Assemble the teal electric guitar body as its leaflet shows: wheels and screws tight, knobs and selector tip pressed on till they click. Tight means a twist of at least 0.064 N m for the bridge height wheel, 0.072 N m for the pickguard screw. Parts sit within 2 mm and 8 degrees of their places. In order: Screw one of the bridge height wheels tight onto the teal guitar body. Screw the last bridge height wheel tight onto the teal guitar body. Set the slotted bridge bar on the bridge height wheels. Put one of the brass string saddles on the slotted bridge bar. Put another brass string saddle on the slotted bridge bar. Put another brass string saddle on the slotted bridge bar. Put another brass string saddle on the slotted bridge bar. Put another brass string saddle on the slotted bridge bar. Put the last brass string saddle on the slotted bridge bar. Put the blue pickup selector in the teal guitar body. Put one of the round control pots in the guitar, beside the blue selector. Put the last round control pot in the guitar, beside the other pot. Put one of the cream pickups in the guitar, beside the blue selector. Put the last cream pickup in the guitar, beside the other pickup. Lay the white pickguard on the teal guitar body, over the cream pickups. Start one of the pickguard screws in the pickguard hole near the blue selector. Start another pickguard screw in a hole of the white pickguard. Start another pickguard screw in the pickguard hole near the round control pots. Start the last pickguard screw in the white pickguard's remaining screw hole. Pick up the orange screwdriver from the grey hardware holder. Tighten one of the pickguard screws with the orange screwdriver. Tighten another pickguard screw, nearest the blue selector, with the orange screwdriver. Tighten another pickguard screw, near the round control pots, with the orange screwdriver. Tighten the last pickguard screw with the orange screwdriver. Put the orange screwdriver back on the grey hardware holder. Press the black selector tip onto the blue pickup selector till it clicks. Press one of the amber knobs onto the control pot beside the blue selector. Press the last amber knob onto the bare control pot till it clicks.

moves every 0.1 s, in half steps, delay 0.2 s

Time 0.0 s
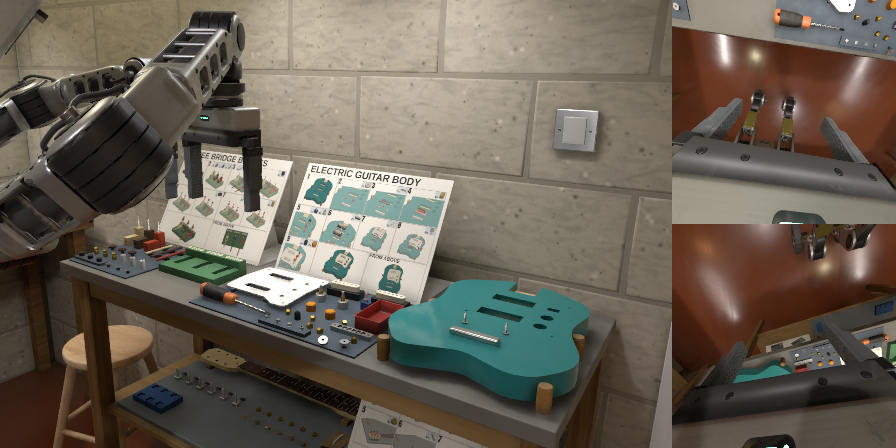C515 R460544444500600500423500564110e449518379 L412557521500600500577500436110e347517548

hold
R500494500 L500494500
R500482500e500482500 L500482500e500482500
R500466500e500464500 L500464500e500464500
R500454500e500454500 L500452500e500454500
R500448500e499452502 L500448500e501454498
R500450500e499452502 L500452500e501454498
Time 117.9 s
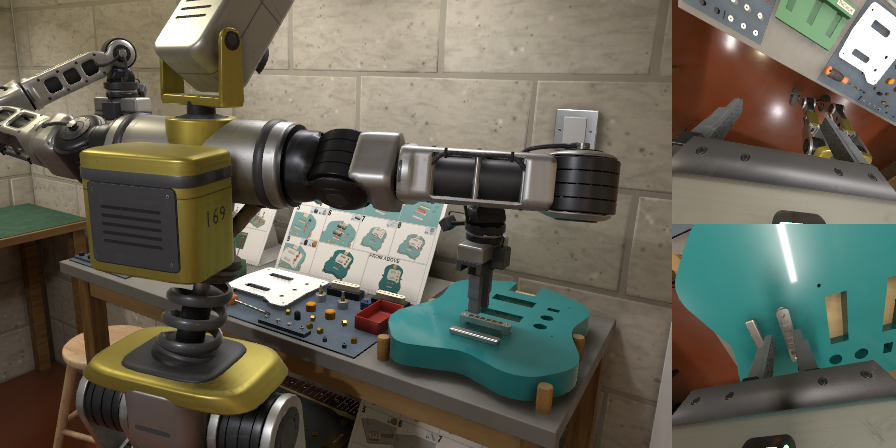C515 R563602494500600500565500576026e574532424 L387547559500600500594500465110e334524522

R393500517500560500500
R394500515500560500500e505550571
R396500516499558502500e500552581
R396500516499558502500
R399508515500558500497
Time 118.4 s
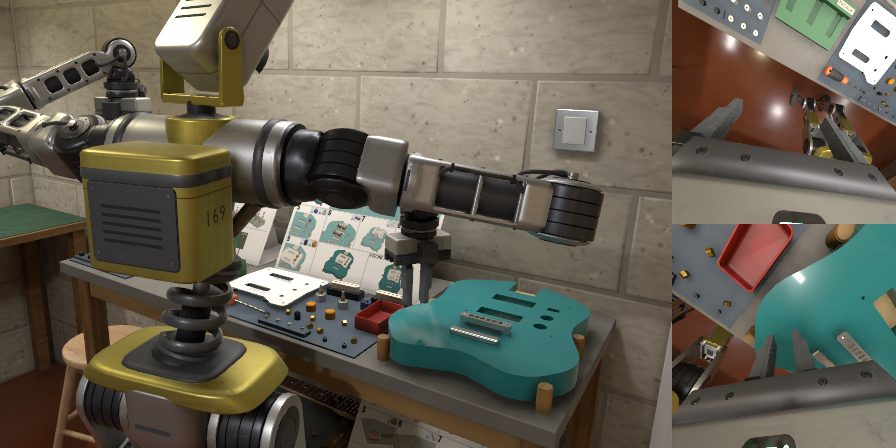C515 R534602499500600500595499531023e576543438 L387547559500600500594500465110e334524522

R403522515500558500507
R424540512500546500500
R460554506500522500500
R486548502
R496524498
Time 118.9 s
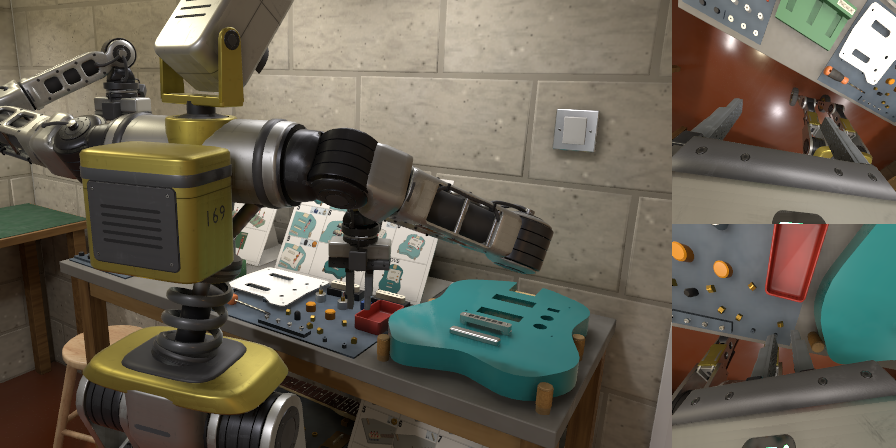C515 R510608503501600500599499484020e570561462 L387547559500600500594500465110e334524522

hold
hold
hold
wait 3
R501524503500510500500
R501546503500520500500
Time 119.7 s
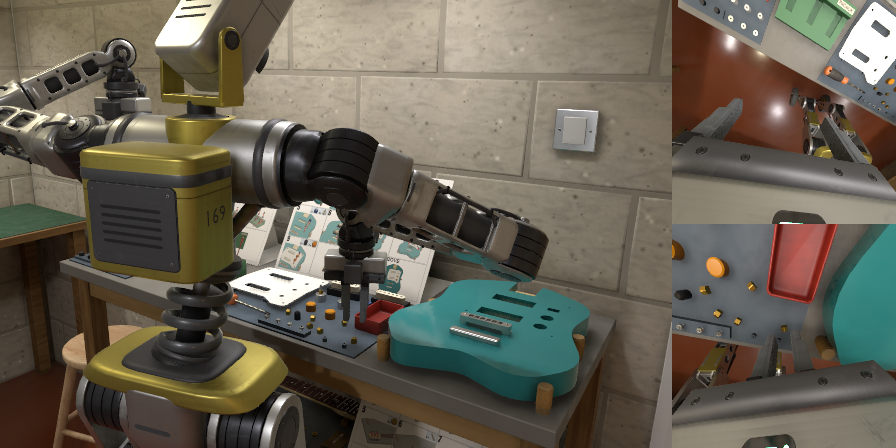C515 R509613503500600500599500484020e568564461 L387547559500600500594500465110e334524522

R500548500500514500500
R500540500
R500524500
hold
hold
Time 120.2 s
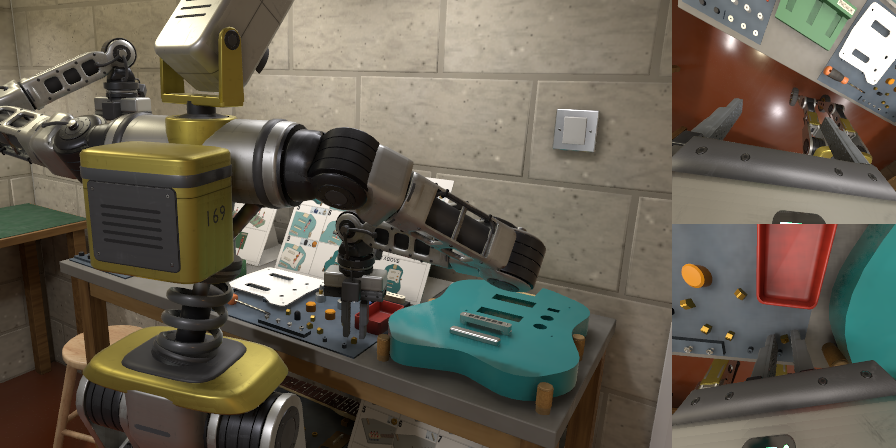C515 R510622503500600500597500475020e567568459 L387547559500600500594500465110e334524522

R500498500502500501480
hold
hold
hold
hold
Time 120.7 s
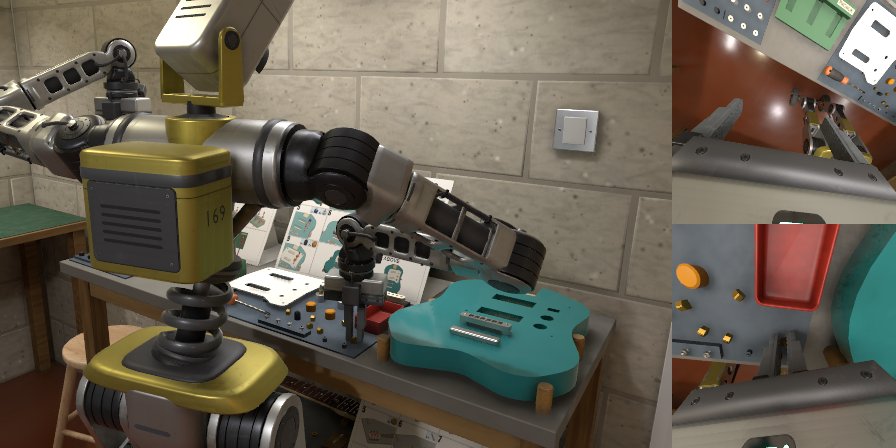C515 R510623503500600501597500475010e567568459 L387547559500600500594500465110e334524522

hold
R500472500
R500442500
R502420501
R507412499498504499500e514464522
R524428496498522499500
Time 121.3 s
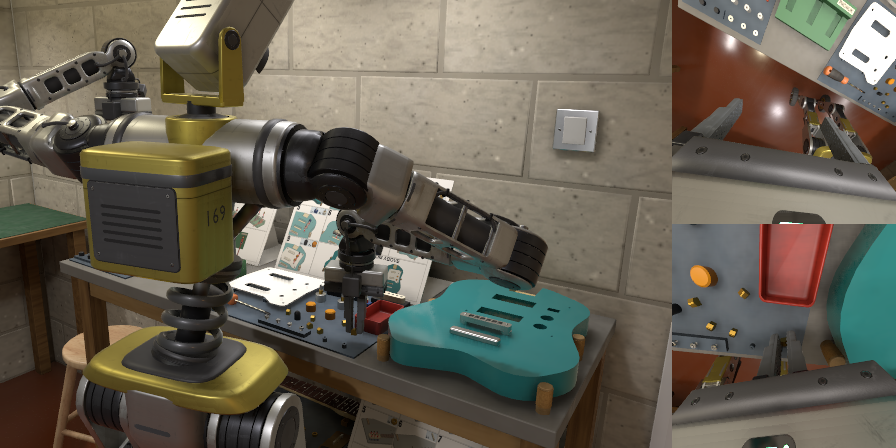C515 R510617503500600501597500475010e568566460 L387547559500600500594500465110e334524522

R544452496498544499500
R562476493499564502500
R574492492499578502500
R581498491500584500500
R583498492501582498500
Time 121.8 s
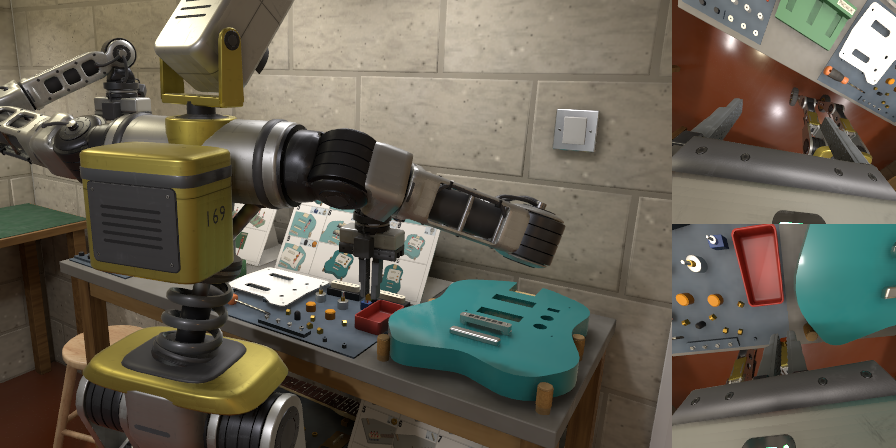C515 R518600502500600500585500447010e573556455 L387547559500600500594500465110e334524522

R581500491500582500500
R581500491500582500500
R581498491498582499500
R583498492498582499500
R583500492501582498500
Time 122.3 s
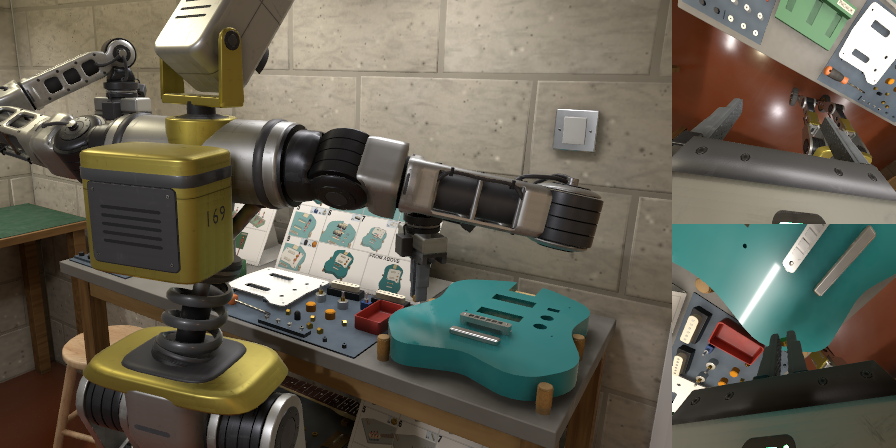C515 R541600499500600500522500402010e576543436 L387547559500600500594500465110e334524522

R579502490501580498500
R561512492500562500500
R542522495500542500500
R521518497501520498500
R507506499501506498500
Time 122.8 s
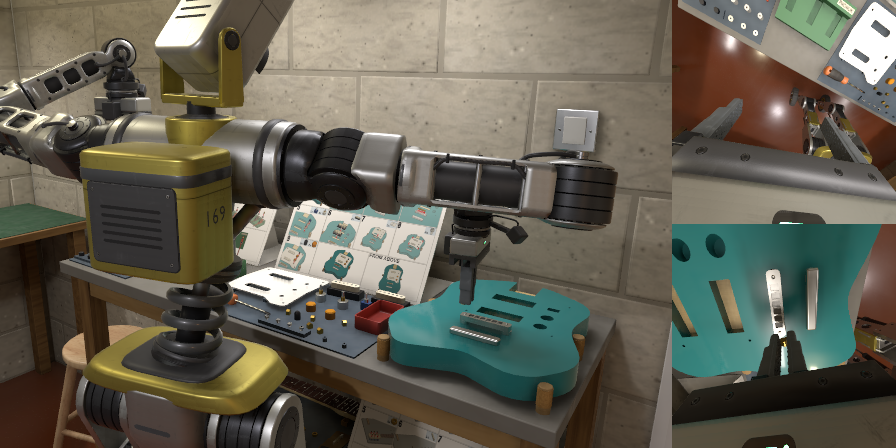C515 R561601497500600500451500413010e575535427 L387547559500600500594500465110e334524522

hold
hold
hold
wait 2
R500500500499500502500
hold
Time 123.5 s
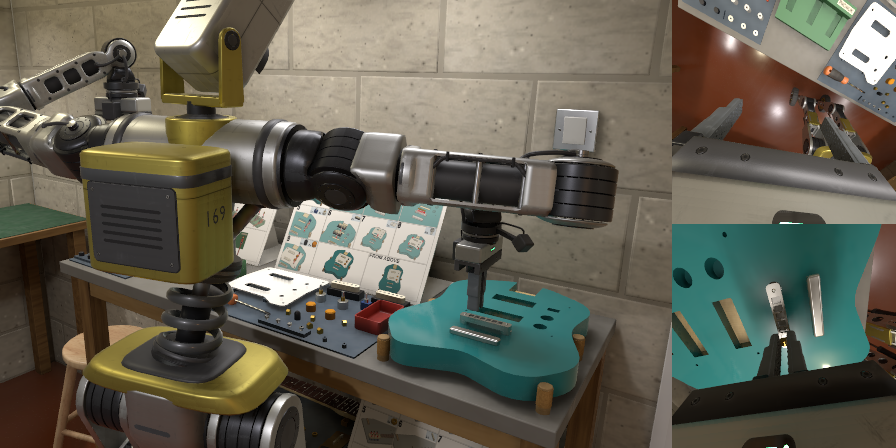C515 R564603497501600500443501418010e574534426 L387547559500600500594500465110e334524522

hold
hold
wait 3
R497506501512500503500
R497512501521500507500
R500512500519500506500
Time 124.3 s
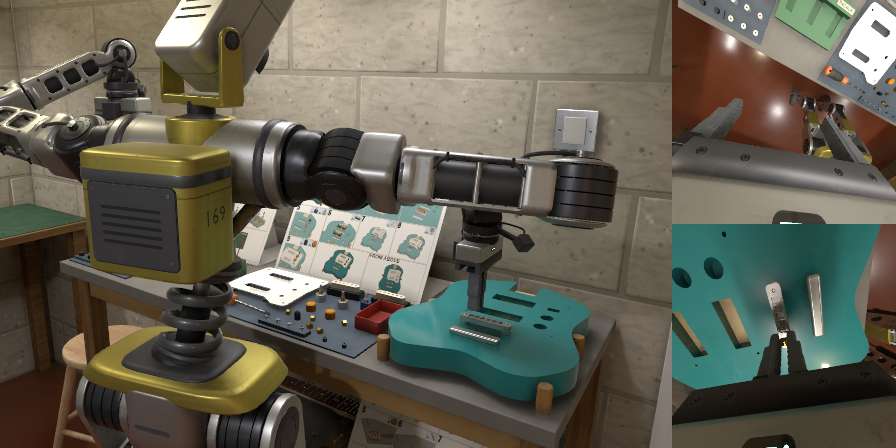C515 R564603497500600501443501418010e574534426 L387547559500600500594500465110e334524522

R500508500513500506500
R500506500
R500504500502500501500
R501504498
R501502494498500499500
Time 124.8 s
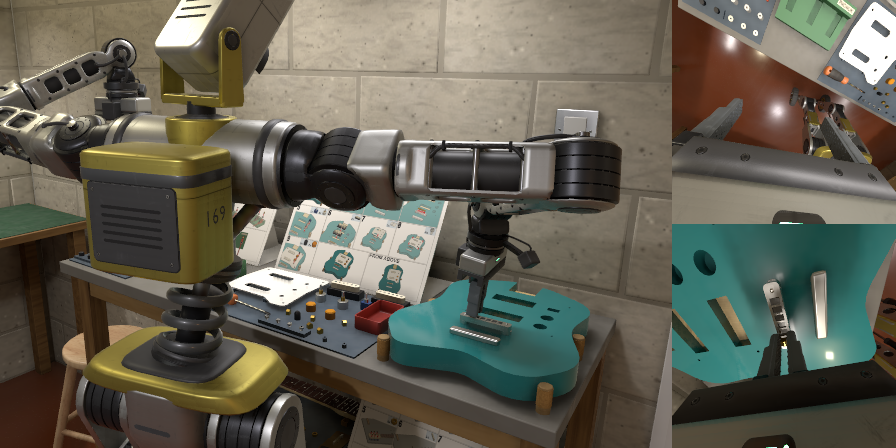C515 R564606497495599513443508418010e573528421 L387547559500600500594500465110e334524522

R502504496485500495500
R499506502474500490500
R500504504480500491500
hold
hold
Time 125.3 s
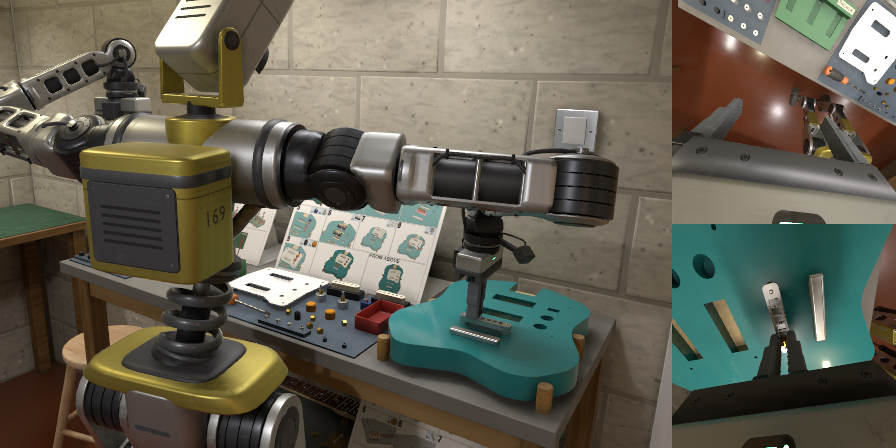C515 R564607497499600501443501418010e574533425 L387547559500600500594500465110e334524522

hold
R500500500500500500514
R500500500500500500507
hold
hold
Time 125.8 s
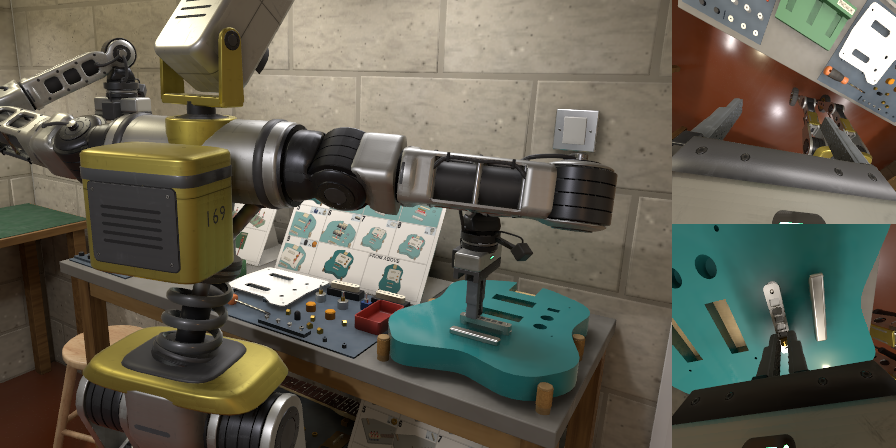C515 R564607497500600500443500418024e575536427 L387547559500600500594500465110e334524522

R500496500
R493480501500498500500
R483466508500492500500
R459474518500482500500
R434490529500472500500
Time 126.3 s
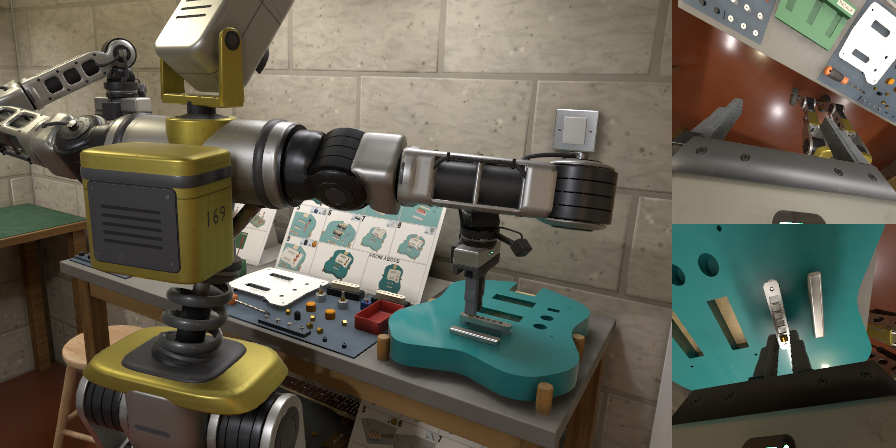C515 R563604497500600500444501417017e574535427 L387547559500600500594500465110e334524522

R423500533500466500500
R421502532500466500500e501550560
R421500532500466500500e498546567
R423500533500464500505
R423500533499464502500
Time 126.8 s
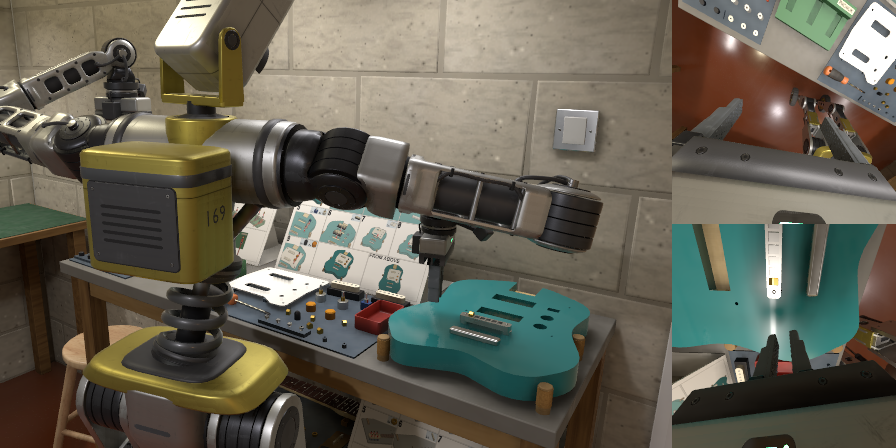C515 R545602505500600500469501405017e575545438 L387547559500600500594500465110e334524522

R423500533500466500500
R421500532500466500497
R421500532500466500500
R423502533500466500500e469522583
R426504532500466500500e472504580
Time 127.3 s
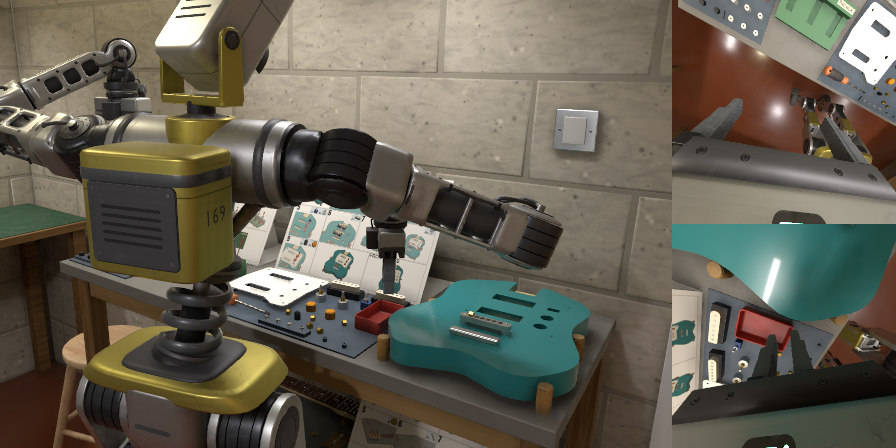C515 R523602514500600500503500400019e571558459 L387547559500600500594500465110e334524522

R437516526500470500500e473506565
R451532521499478502500
R470546513499488502500
R487552505
R496536500502500501500
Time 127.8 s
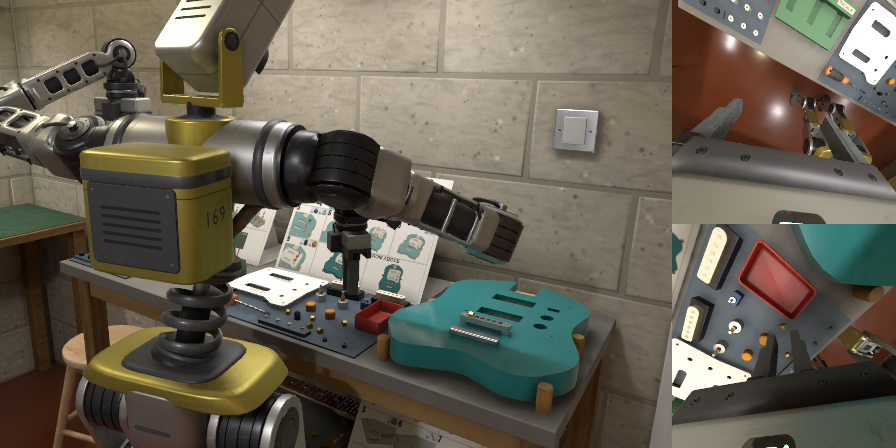C515 R507607521500600499529499404019e563563477 L387547559500600500594500465110e334524522

hold
hold
hold
hold
R502512501500512500500
R503524499500522500500
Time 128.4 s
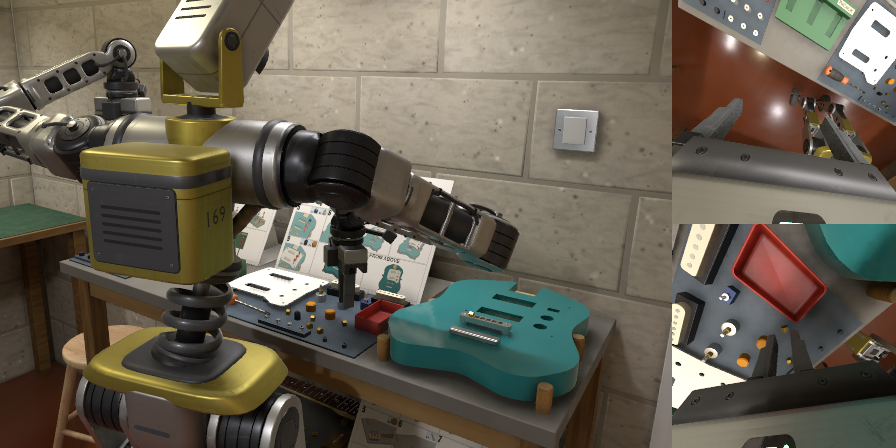C515 R506613522500600500529500404019e562566477 L387547559500600500594500465110e334524522

R501532498500520500500
R500536500500514500500
R500534500
R500528500
R500516500
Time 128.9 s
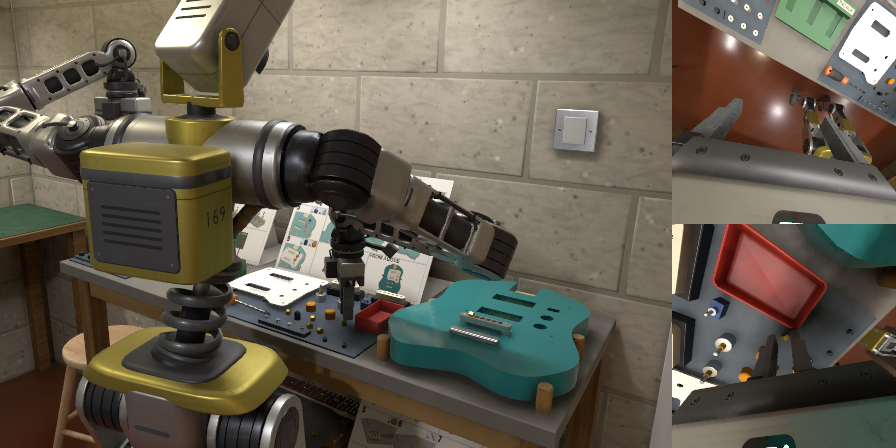C515 R506620522500600500515500401019e561569475 L387547559500600500594500465110e334524522

hold
hold
R500500500500500500481
hold
hold
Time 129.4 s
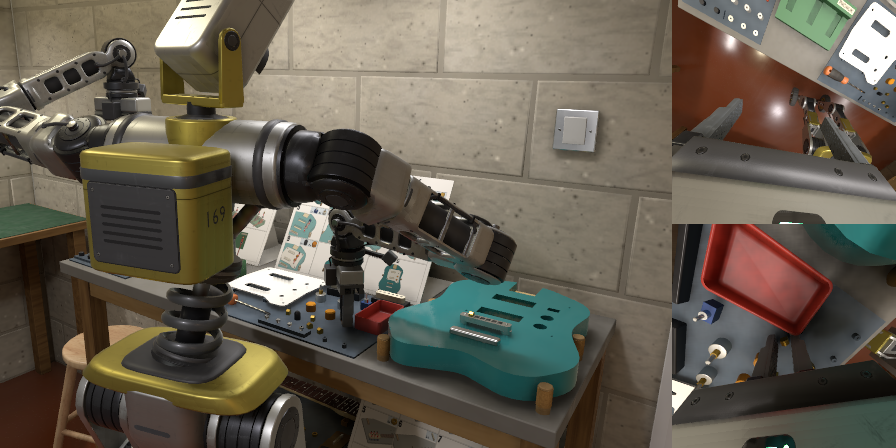C515 R506623521500600500515500401015e560570474 L387547559500600500594500465110e334524522

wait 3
R500468500
R502434501
R507412499
R517408492498502499500
R547430480498516499500
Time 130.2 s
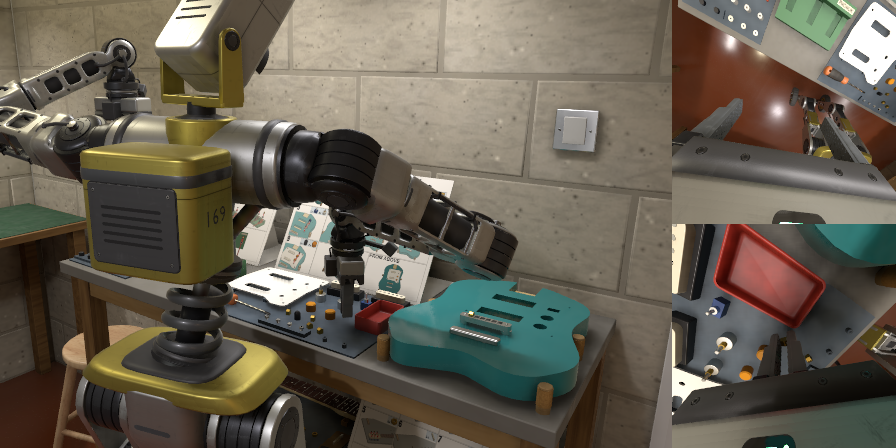C515 R506616522500600501515501401010e561568475 L387547559500600500594500465110e334524522

R577460467500530500500
R593482459500536500500
R599494457500536500500e543452396
R599500457500536500500e533446394
R599500457498536499500e525442397
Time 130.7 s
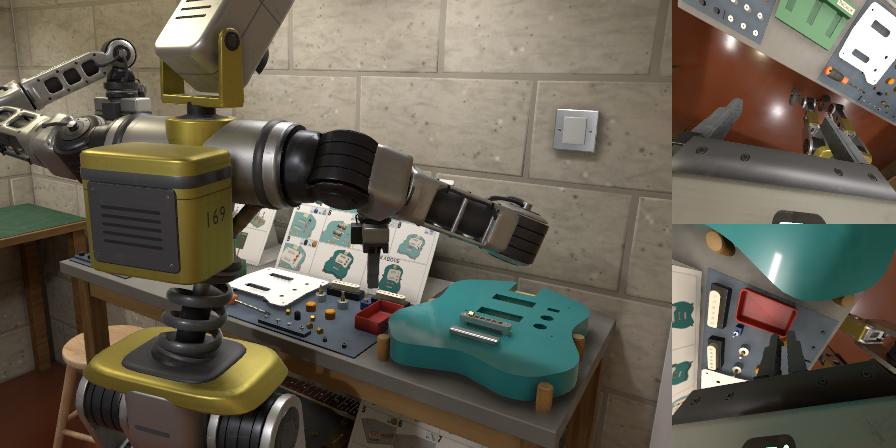C515 R521600515500600501497501400010e570558464 L387547559500600500594500465110e334524522

R601500456498536499500
R601498458500536500500
R599498457500536500500
R596502458500534500500
R577512467500528500500
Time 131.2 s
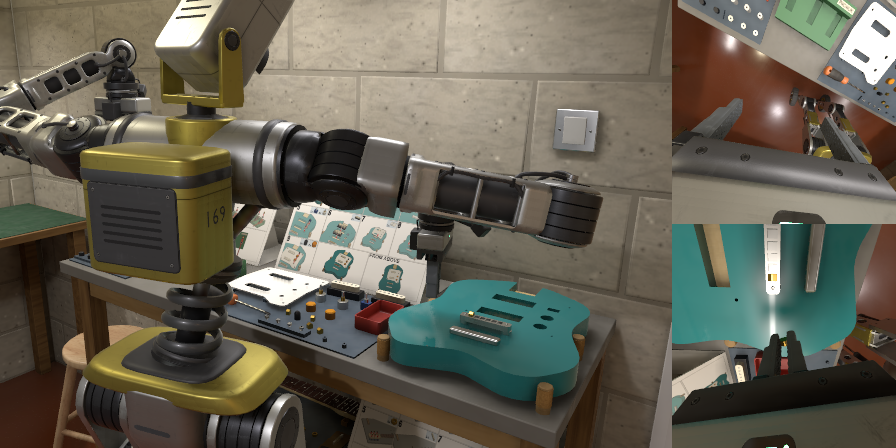C515 R548600503500600500463500407010e576542436 L387547559500600500594500465110e334524522

R552522478501520498500
R527518488
R509506495498502499500
hold
R499500502500500500500
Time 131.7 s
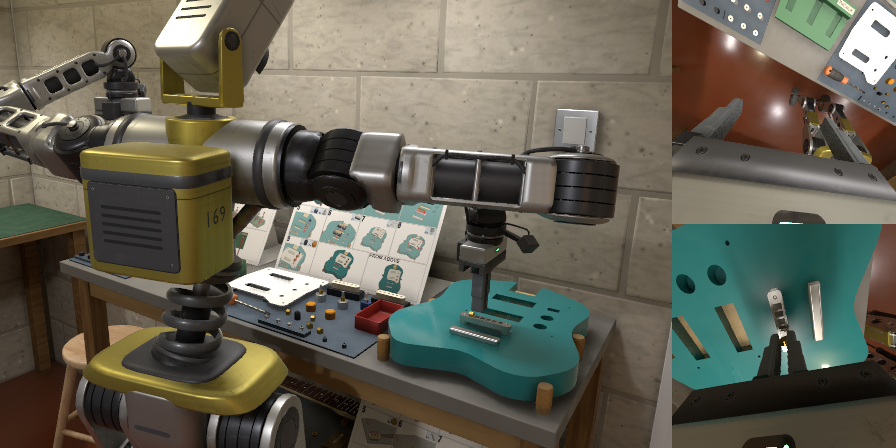C515 R566603495500600500443501418010e574533425 L387547559500600500594500465110e334524522

hold
hold
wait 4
R499506502511500505500
R499512502522500510500
R498510499521500507500
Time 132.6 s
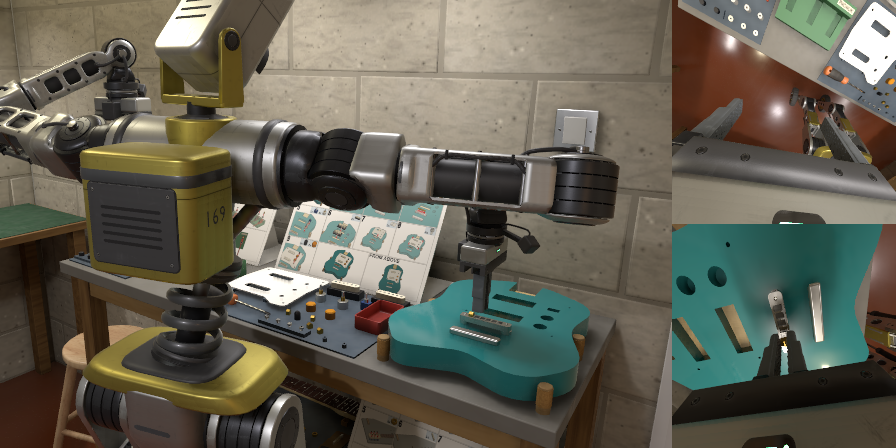C515 R566604495500600501443501418010e574533425 L387547559500600500594500465110e334524522

R500506500514500504500
R500506500
R500506500
R502504496
R502504495498500499500
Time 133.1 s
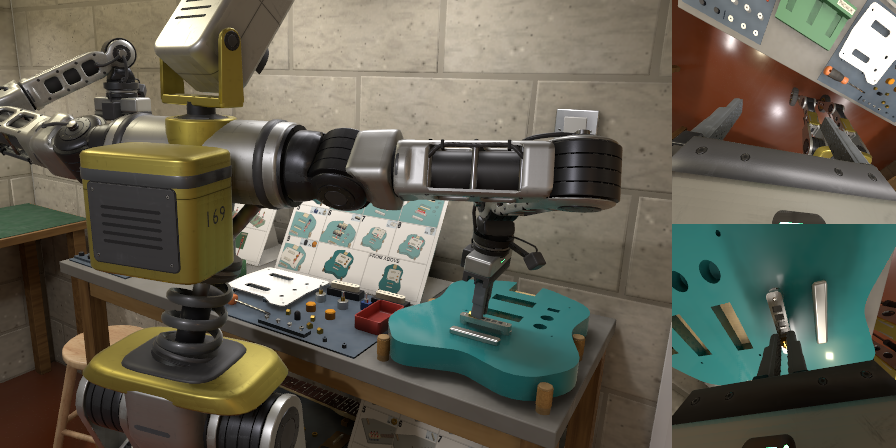C515 R566606495495599514443508418010e572527420 L387547559500600500594500465110e334524522

R501506498485500495500
R500506500474502490500
R500502504480502491500
hold
R500500500
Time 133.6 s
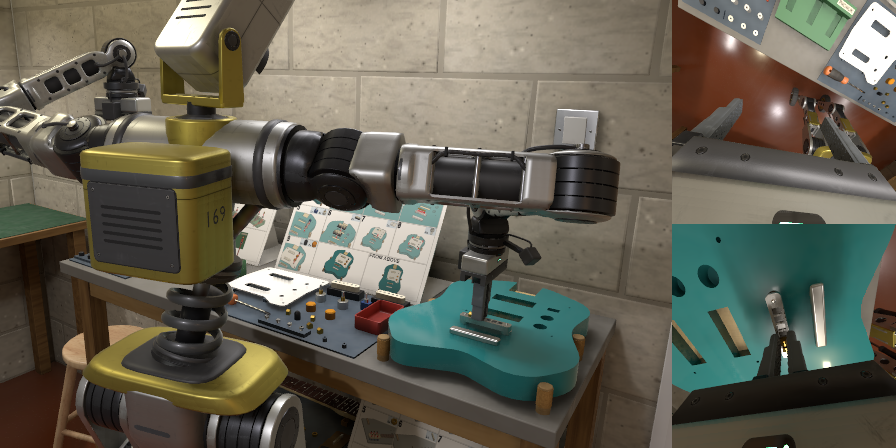C515 R566607495499600502443501418010e574532424 L387547559500600500594500465110e334524522

hold
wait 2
R500500500500500500515
R500500500500500500507
hold
hold
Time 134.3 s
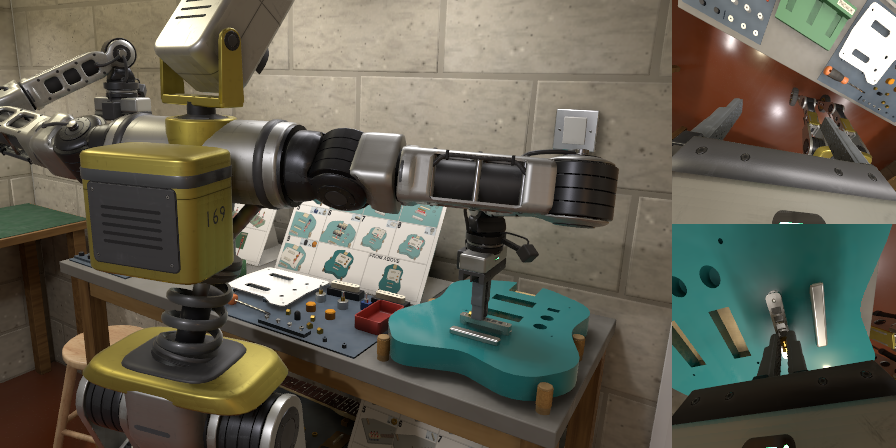C515 R566607495500600500443500418010e574534426 L387547559500600500594500465110e334524522

R495490502500494500500
R487470505499486502500
R467466514499464502500
R439482527500436500500
R421496534500418500500
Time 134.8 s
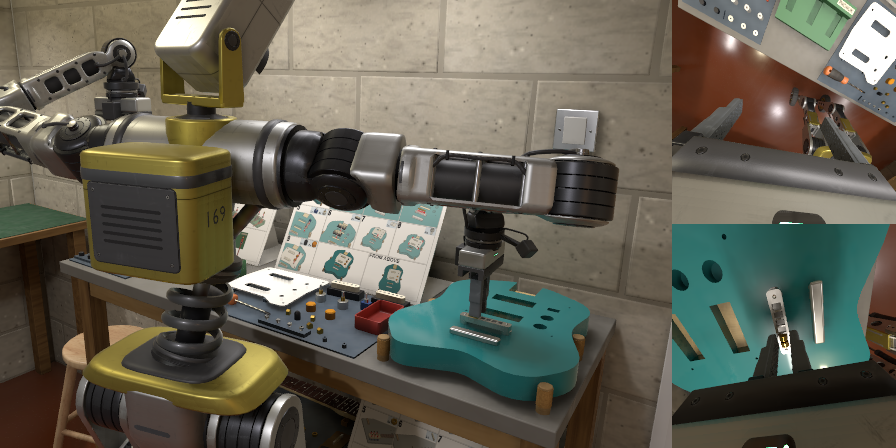C515 R565604496500600500447500415017e574534426 L387547559500600500594500465110e334524522

R417500537500412500500
R417500537500412500500
R415500536500414500500e497550573
R415500536500414500504e492544580
R418502535500412500500
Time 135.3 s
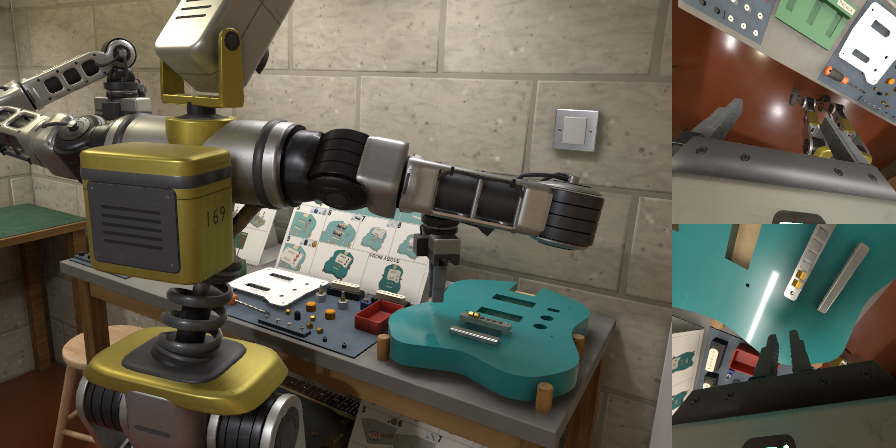C515 R545602504500600500517500402017e576546439 L387547559500600500594500465110e334524522

R418502535500412500500
R416500534500412500497
R415498536502412501500
R415500536501414503500
R417500537499414502500
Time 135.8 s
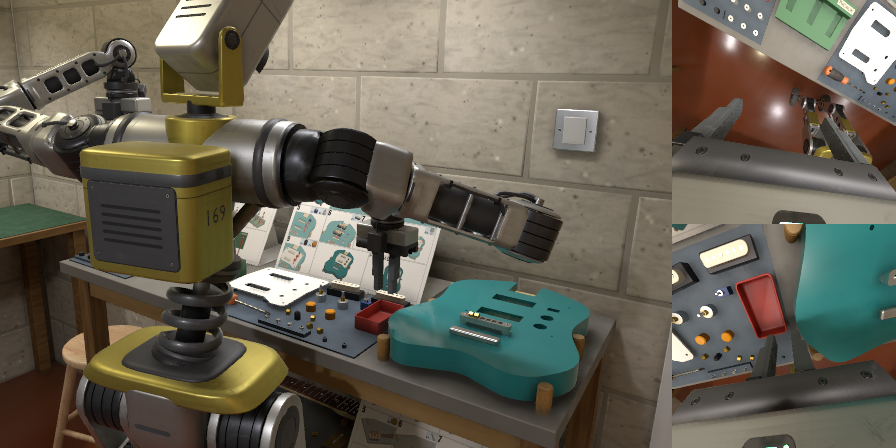C515 R522602514501600500585499447021e571557463 L387547559500600500594500465110e334524522

R417500537500412500500e461488590
R418500535500412500500e457476588
R418500535500412500500
R416500534501412503505
R416500534501414503500
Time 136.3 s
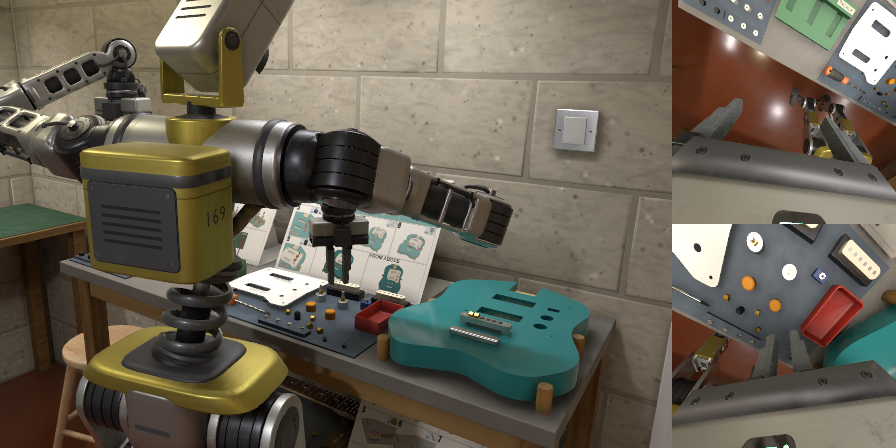C515 R499602524500600500596500527018e560558487 L387547559500600500594500465110e334524522

R423506533500418500500
R434520529500426500497
R453538520502446501500
R475554511502476501500
R492548503
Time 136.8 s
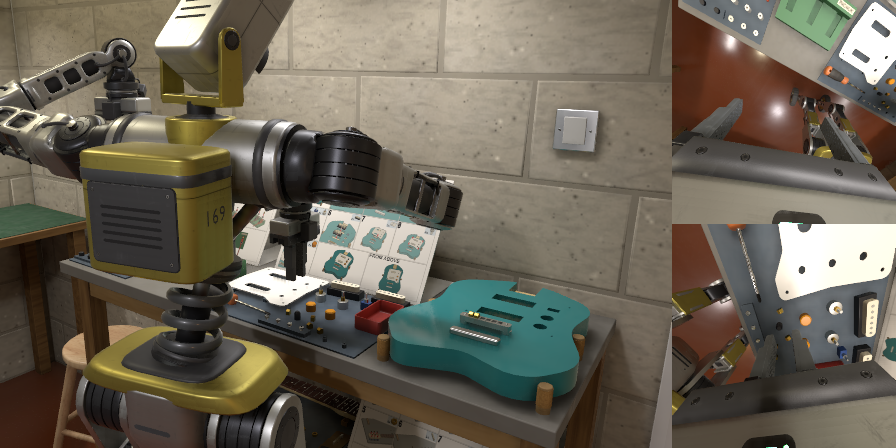C515 R478604533501600499548500587020e543556505 L387547559500600500594500465110e334524522

R498524499
R500506500
hold
hold
hold
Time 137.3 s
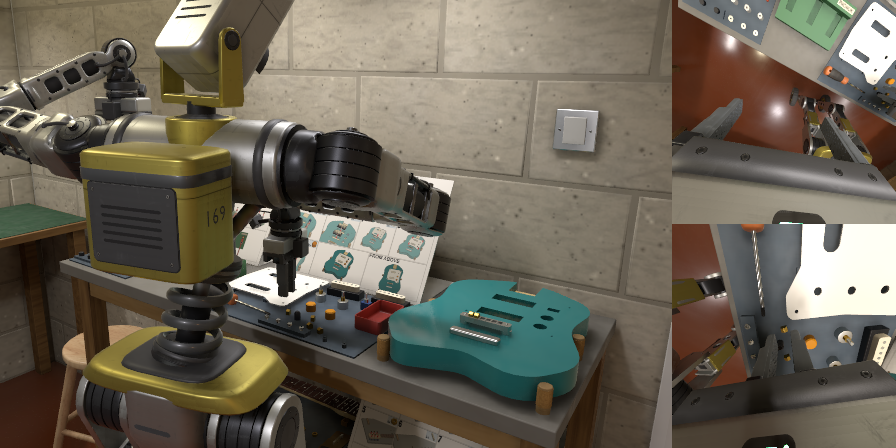C515 R474613535500600500539500592020e540560505 L387547559500600500594500465110e334524522

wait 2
R498524499500496500500
R498546499500494500500
R498548499
R500538500
R500522500
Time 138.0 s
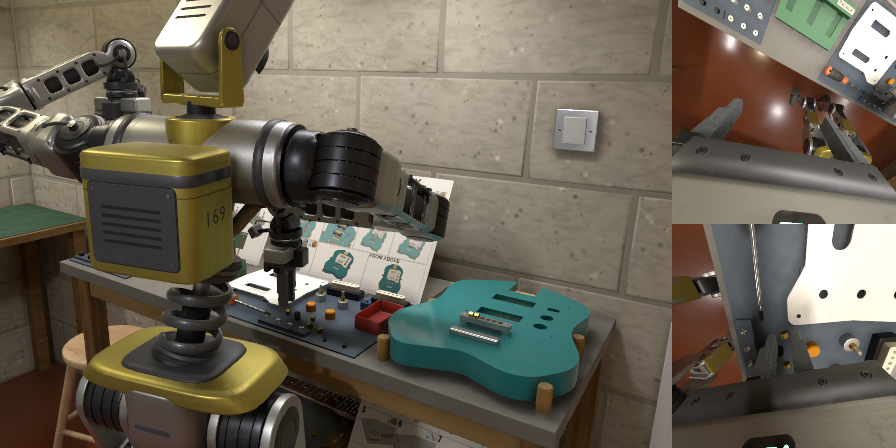C515 R474619535501600500537500593020e539562504 L387547559500600500594500465110e334524522

hold
hold
R500500500499500502480
hold
R500500500500500500500
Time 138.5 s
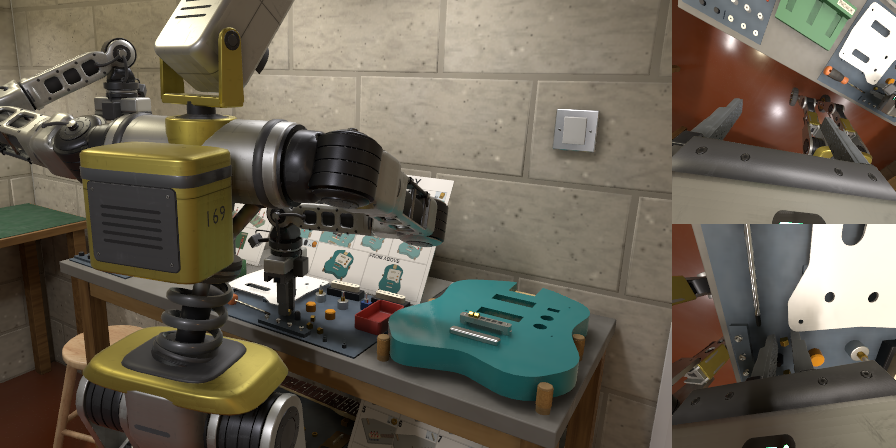C515 R474623535500600500537500593018e539564503 L387547559500600500594500465110e334524522

hold
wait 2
R500470500
R500438500
R503416499
R511410496500504500500
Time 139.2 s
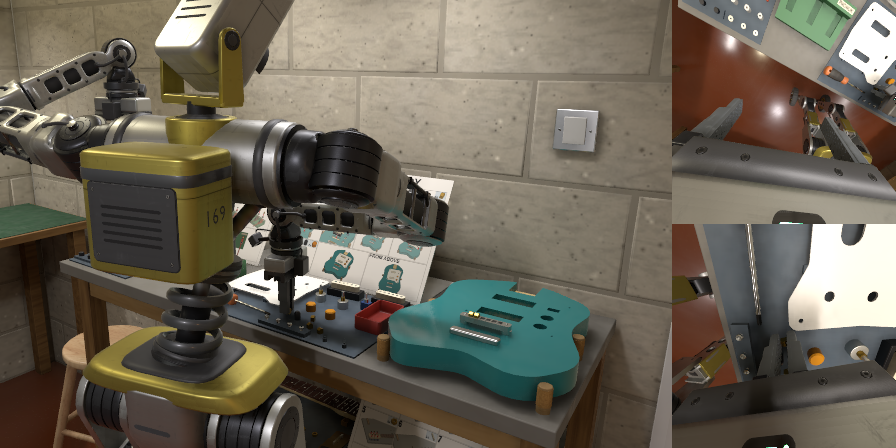C515 R474621535500600500536500593010e539563504 L387547559500600500594500465110e334524522

R530428487500528500500
R550456477498554499500
R569480470498574499500
R579494468500584500500
R582500465500586500500
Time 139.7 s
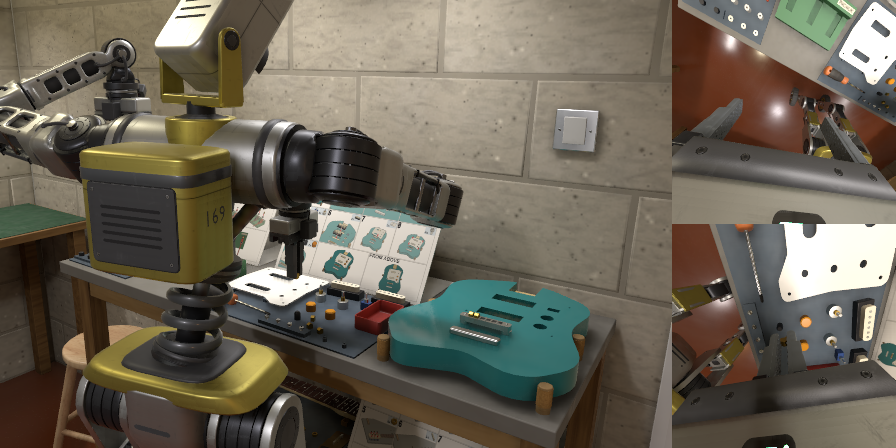C515 R480601532500600500555500584010e546555503 L387547559500600500594500465110e334524522

R583502463498586499500
R585500464498586499500
R585500464500586500500
R583500463500586500500
R582500465498586499500
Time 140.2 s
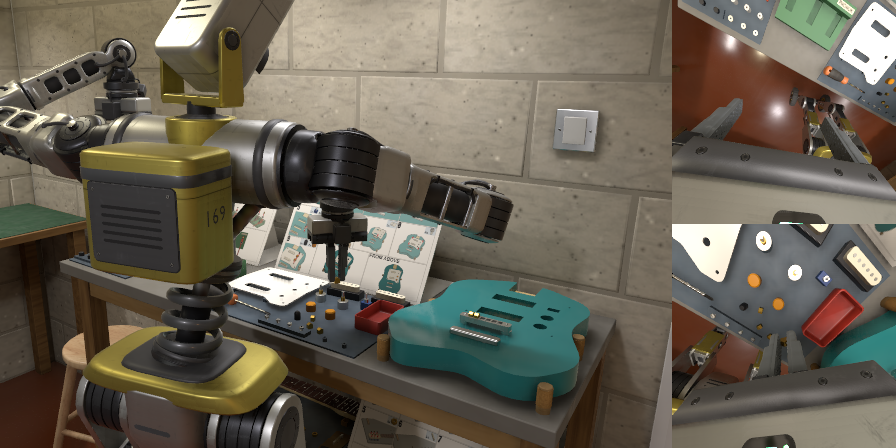C515 R503600522500600500598500518010e563556483 L387547559500600500594500465110e334524522

R584500466498586499500
R585500464500586500500
R583498463500586500500
R583498463498586499500
R583500463498586499500
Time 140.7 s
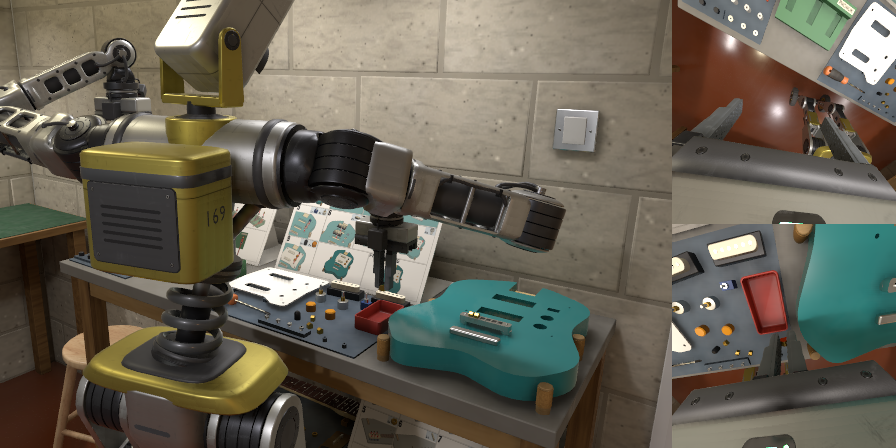C515 R526600512500600500580501440010e574552458 L387547559500600500594500465110e334524522

R584500466500586500500
R584500466500586500500
R585500464499586497500
R583500463499586497500
R579500466500582500500
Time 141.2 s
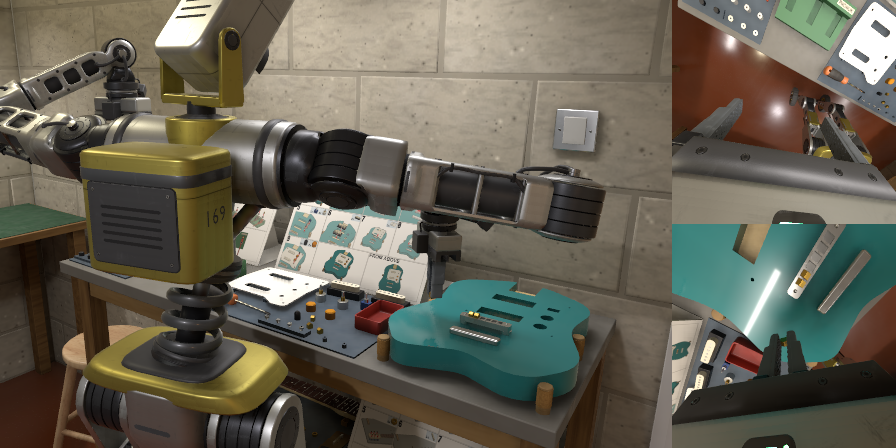C515 R549600502500600500510500400010e576540435 L387547559500600500594500465110e334524522

R565512473500566500500
R544524481500546500500
R522518490500524500500
hold
R501500498
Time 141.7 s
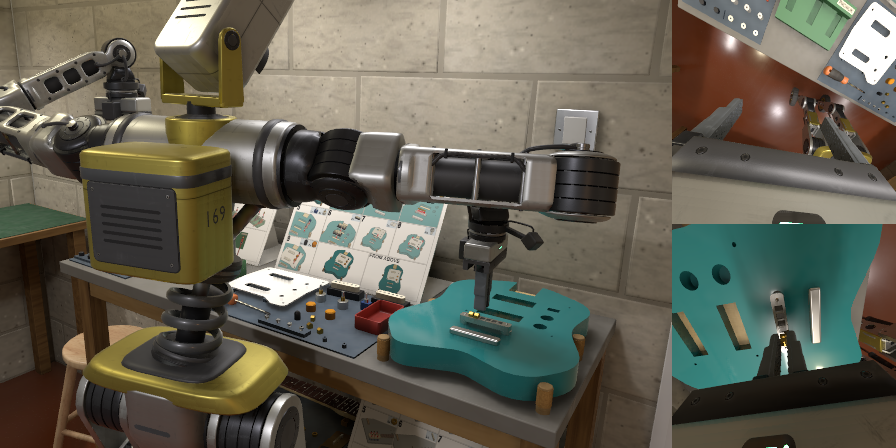C515 R567603494500600500446500416010e574532424 L387547559500600500594500465110e334524522

R500500500
hold
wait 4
R499506502512500503500
R499512502523500508500
R500512500521500507500
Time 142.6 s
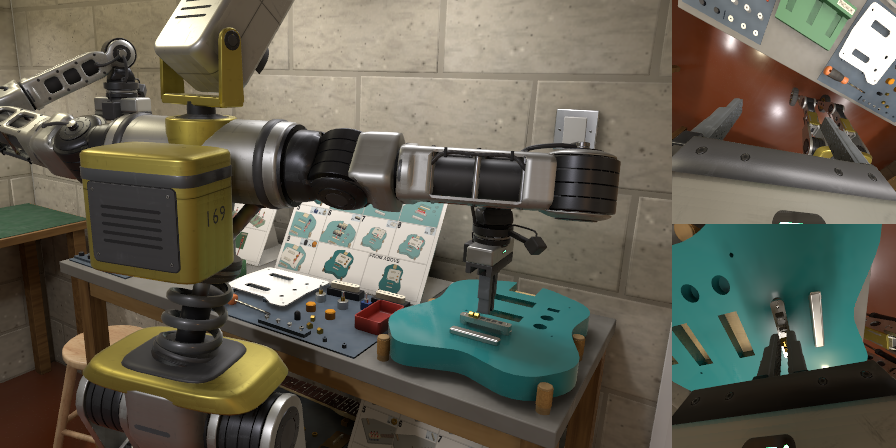C515 R568603494500600500443500418010e574531424 L387547559500600500594500465110e334524522

R500508500513500506500
R500506500505500502500
R500504500
R499502497
R500502496498500499500
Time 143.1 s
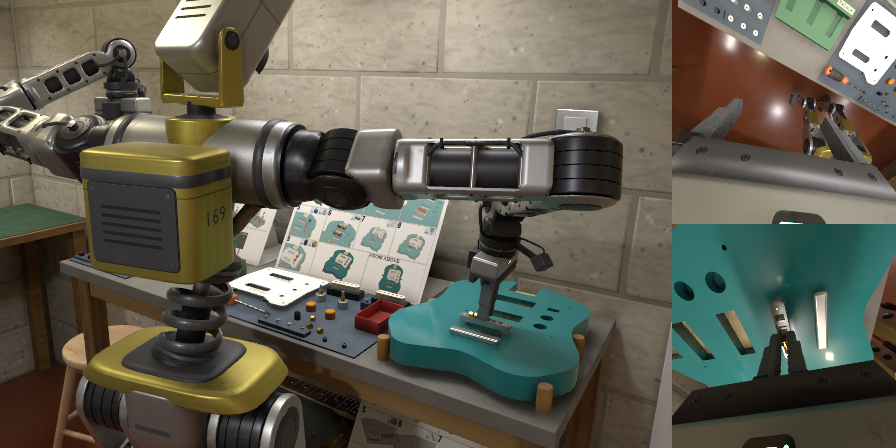C515 R568606494495599514443508418010e572526419 L387547559500600500594500465110e334524522

R501504498485500495500
R499506502474500490500
R501504503480500491500
hold
hold
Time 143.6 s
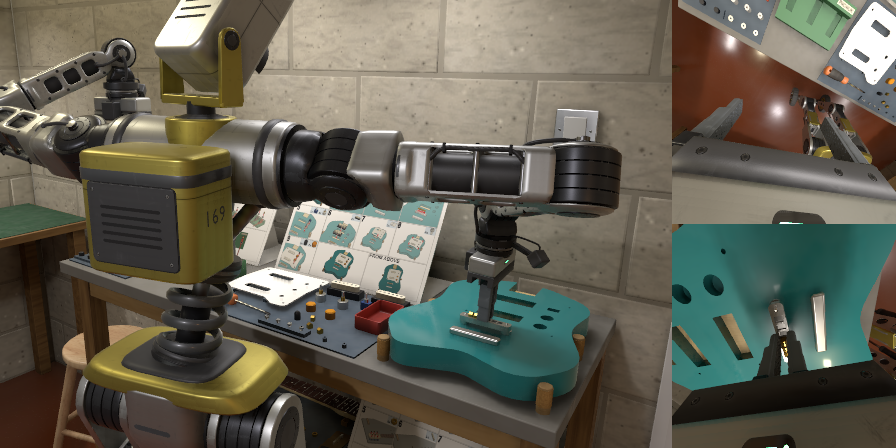C515 R568607493499600503443502418010e573531423 L387547559500600500594500465110e334524522

hold
R500500500500500500515
R499500502500500500507
R499496502
R495480502500494500500
